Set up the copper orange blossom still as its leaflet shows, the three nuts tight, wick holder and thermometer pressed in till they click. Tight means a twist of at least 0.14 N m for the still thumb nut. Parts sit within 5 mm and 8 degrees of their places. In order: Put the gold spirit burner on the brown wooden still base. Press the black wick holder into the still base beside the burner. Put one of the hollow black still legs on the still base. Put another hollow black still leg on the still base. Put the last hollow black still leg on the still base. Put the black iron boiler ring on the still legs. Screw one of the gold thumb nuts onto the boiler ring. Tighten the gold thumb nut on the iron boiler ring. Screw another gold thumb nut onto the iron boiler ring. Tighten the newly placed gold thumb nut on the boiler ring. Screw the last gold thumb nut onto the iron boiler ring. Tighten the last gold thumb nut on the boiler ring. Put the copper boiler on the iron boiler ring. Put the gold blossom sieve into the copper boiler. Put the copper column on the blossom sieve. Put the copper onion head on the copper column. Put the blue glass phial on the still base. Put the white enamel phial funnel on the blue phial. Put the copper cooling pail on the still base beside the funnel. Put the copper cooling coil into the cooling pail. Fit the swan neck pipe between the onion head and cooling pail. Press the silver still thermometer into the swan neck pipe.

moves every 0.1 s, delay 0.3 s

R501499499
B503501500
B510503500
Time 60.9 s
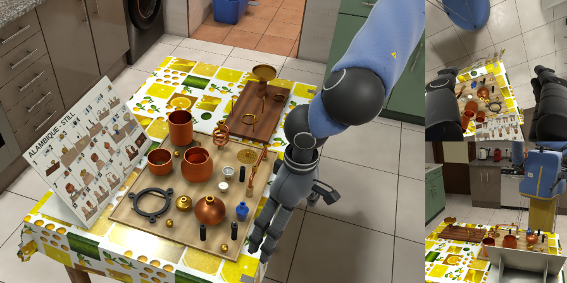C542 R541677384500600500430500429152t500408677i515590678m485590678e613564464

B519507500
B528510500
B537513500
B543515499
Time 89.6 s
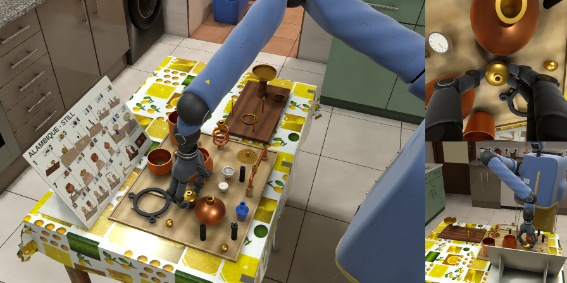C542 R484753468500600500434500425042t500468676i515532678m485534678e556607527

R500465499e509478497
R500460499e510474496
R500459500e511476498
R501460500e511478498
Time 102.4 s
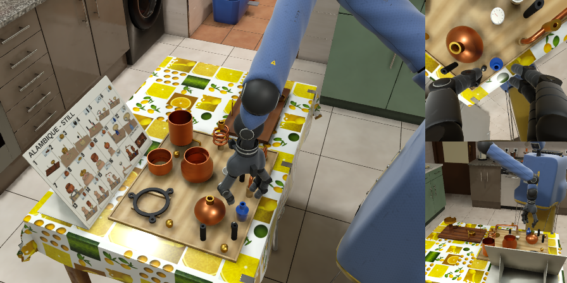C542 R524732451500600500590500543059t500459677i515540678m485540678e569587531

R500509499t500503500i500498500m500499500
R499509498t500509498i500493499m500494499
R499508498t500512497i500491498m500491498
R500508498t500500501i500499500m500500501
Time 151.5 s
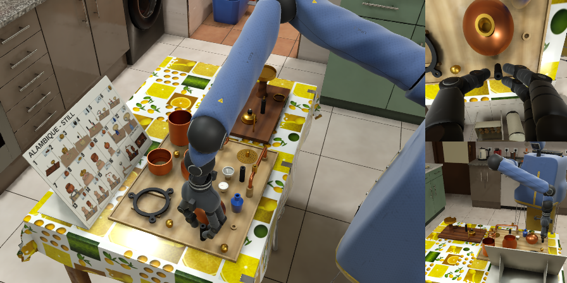C542 R494745432500600500587500450023t500477676i515523678m485523678e546613515

hold
Rt500504500i500496500m500496500
hold
Ri500496500m500496500
Rt500504500i500496500m500496500
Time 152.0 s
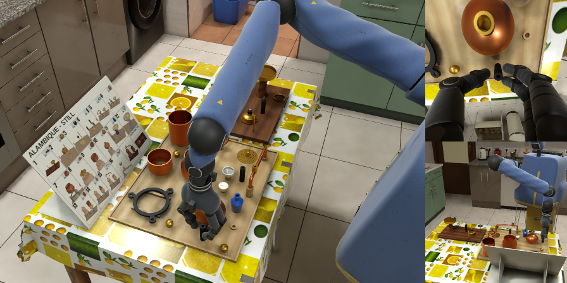C542 R494746432500600500587500450023t500477676i515522678m485523678e546614515

Ri500496501m500496501
Rt500504500i500496500m500496500
Rt500504501i500495500m500495500
Rt500501501i500499500m500494500
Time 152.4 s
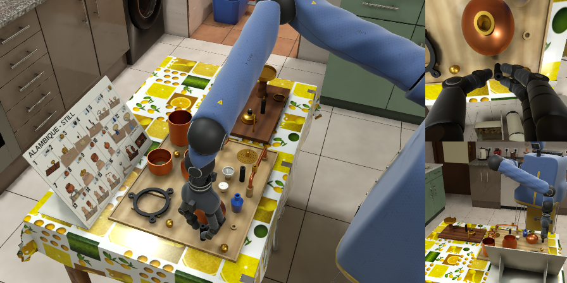C542 R494746432500600500587500450013t500482676i515517678m485518678e546614515

Rt500498500
Rm500494500
Rt500505499i500497499m500498499
Rt500509498i500494498m500496498
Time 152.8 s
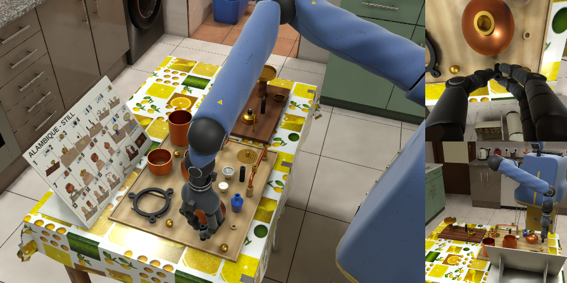C542 R494745432500600500587500450007t500484677i515515679m485512679e546614515

Rt500511496i500492497m500495497
R501497500t500508497m500494497
R501494500i500491497
R501488499
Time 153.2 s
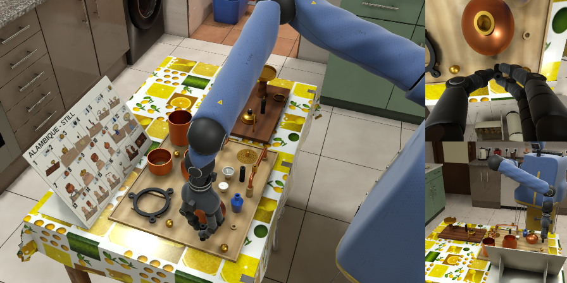C542 R494746432500600500587500450003t500486677i515515678m485510678e546614515

R501480499t500507497
R501472500t500508497
R501465501t500509496i500490496m500495498e510477503
R501461500t500510496m500494498e511475502
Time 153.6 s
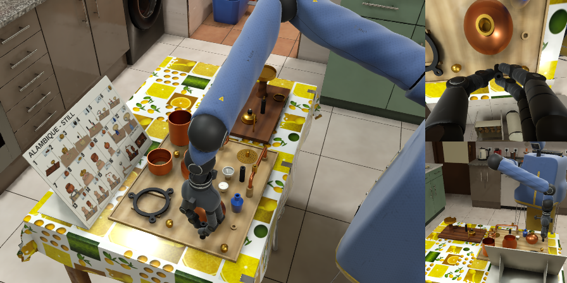C542 R494742431500600500587500450002t500487676i515514678m485508677e547612515

R501458499t500511496i500489496e512475501
R500457499e512475500
R499457501e513475501
R500462505i500488495e513478503
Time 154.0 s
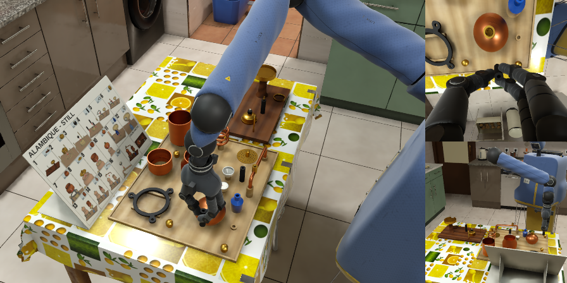C542 R494727432500600500587500450001t500487676i515514678m485508677e551603516

R503469510e514483507
R505475518e516487514
R506481527500499500500e520490520
R508488536e523493526
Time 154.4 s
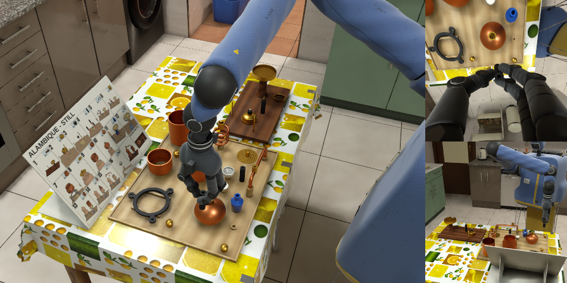C542 R494711433500600500587500450001t500488676i515514678m485508677e557591516

R510494545500499499500e526497532
R510497550500499499500e528499534
R510499551e528500533
R509498550500499500500e528500530
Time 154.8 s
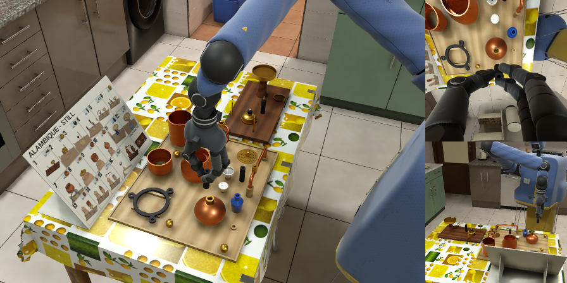C542 R497702448500600500587500451001t500488676i515514678m485508677e566586525

R508499550
R507499549501499500500
R507499549
R508498549501499500500
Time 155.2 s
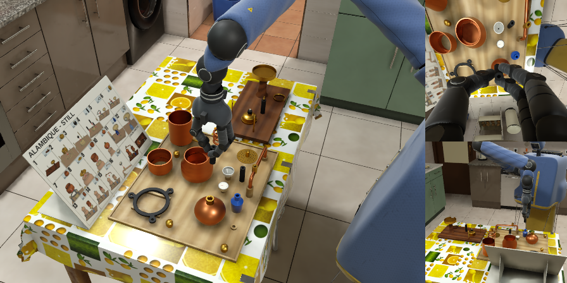C542 R502702471500600499588500453001t500488676i515514678m485508677e579586539

R510497551e529499521
R510496551501499500500e529498519
R510497552e528501518
R510499550501499499500t500510495m500496498e526503516
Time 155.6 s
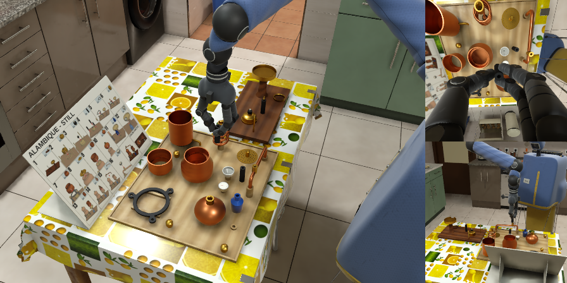C542 R505702491500600499589500454001t500488676i515514678m485508677e592587551

R509499549e524503515
R509498549501499500500e524503515
R508498548e522503513
R509499550501499500500e521504512
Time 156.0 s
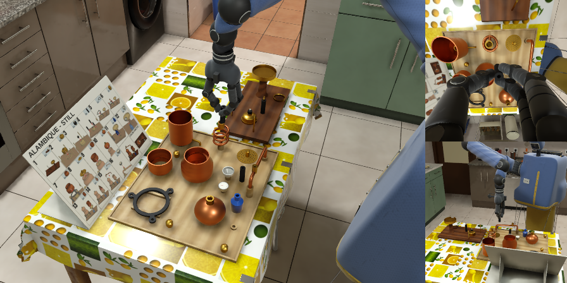C542 R509702514500600499589500455001t500488676i515514678m485508677e605586559

R509500551e519505511
R509500551e518505510
R509500550501499500500e516505509
R509500546e514505508
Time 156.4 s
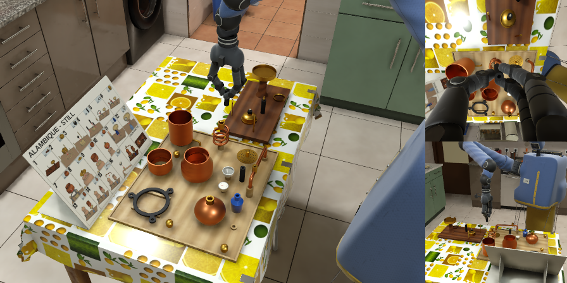C542 R514702540500600499590500457001t500488676i515514678m485508677e615587565

R508502538501499500500e510506506
R506504529e506507505
R504507519e503507505
R503510512
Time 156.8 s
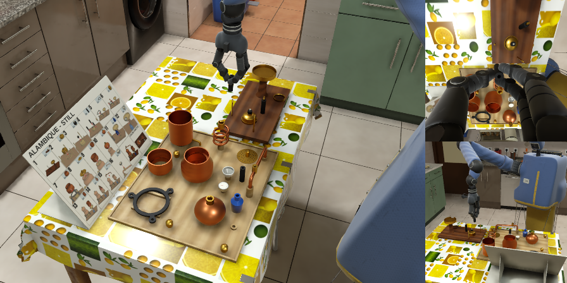C542 R518703562500600499591499458001t500488676i515514678m485508677e623589569

R502512508
R502514506
R501515504
R501517501i500487494m500497499
